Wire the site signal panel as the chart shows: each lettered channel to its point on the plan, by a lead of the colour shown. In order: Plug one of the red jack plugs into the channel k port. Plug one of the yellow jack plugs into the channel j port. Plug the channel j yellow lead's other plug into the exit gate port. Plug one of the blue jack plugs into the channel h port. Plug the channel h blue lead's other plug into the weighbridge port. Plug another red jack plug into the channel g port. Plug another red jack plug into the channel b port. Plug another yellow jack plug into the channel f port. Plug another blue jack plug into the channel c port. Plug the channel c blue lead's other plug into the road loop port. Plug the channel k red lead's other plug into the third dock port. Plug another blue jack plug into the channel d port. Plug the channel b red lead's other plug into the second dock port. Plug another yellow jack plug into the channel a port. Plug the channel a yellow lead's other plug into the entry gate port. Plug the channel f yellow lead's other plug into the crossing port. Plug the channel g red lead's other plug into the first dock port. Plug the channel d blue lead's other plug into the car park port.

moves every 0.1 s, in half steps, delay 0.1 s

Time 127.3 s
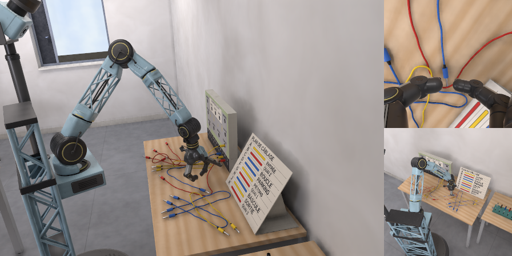C522 R496702588510599509573486567016t500479658i530624658m500518660r470625657e417549616

R508524491503480498500e526510477
R503540498
R500538497
R499524498500500500500
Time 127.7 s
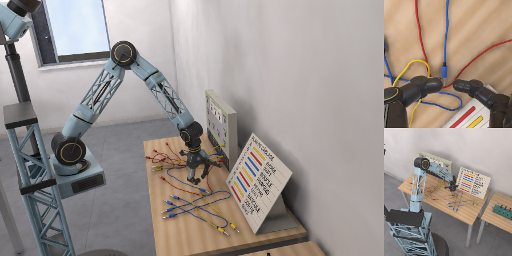C522 R498706587510599512564484575016t500479658i530624658m500518660r470625657e421550611

hold
hold
hold
R498514501
R497530502
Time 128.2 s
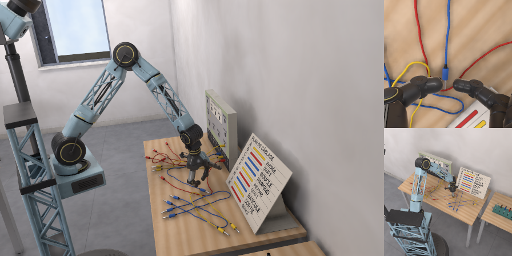C522 R497708586510599512564484575016t500479658i530624658m500518660r470625657e423552610

R500548503
R502554503
R501544502e528526501
R498530501
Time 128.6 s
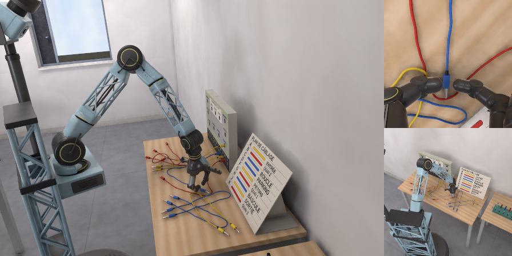C522 R497717587510599512564485575016t500479658i530624658m500518660r470625657e428556610

R497512500
hold
Rt500500501m500498500
Rt500503501m500495500
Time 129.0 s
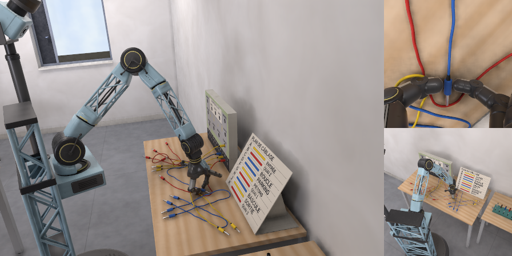C522 R497720587510599511564485575015t500480657i530624658m500518660r470625657e430558610

hold
Rt500504501m500495500
R501504502t500504501m500495500
Rm500501500
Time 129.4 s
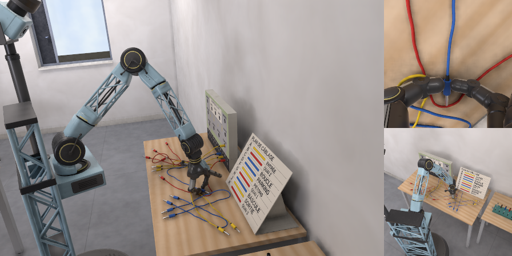C522 R497720587510599511564485575007t500483657i530624658m500513660r470625657e430558610

Rt500502499m500495498r500499501
Ri500498501m500494497r500497502
R501502502i500497502r500496503
R501496502t500503499i500497502m500493497r500496504
